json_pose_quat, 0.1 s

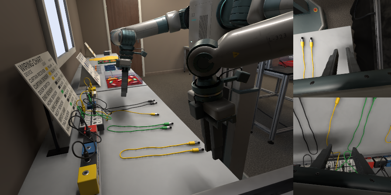R 528 0 157, 16 5 -99, 21 97 9, 64. L 361 498 127, -17 0 -99, 0 100 0, 24. Base. Camera 624 841 447, -22 -90 -36, -96 26 -6
{"right": {"position": [0.528, 0.000, 0.157], "rotation": [0.077, 0.111, 0.990, 0.036], "gripper": 0.064}, "left": {"position": [0.361, 0.498, 0.127], "rotation": [0.086, 0.000, -0.996, 0.002], "gripper": 0.024}, "base": [0.000, 0.000, 0.000]}

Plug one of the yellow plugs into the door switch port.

{"right": {"position": [0.484, 0.001, 0.145], "rotation": [-0.023, 0.142, 0.988, 0.052]}, "left": {"position": [0.361, 0.498, 0.128], "rotation": [0.085, 0.000, -0.996, 0.002]}}
